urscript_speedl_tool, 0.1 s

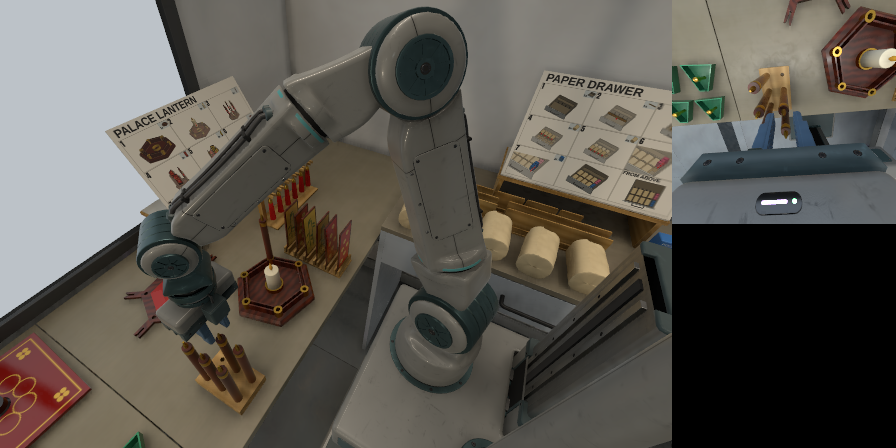R -207 519 266, 0 100 0, 49 0 87, 26. Base. Camera 1525, 1 70 72, 100 -1 0

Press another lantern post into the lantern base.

speedl(in_tool([-0.013, -0.001, 0.126, 0.00, 0.00, 0.00]), a=5)
rq_move(195)
set_base([0.000, 0.000, 0.00])
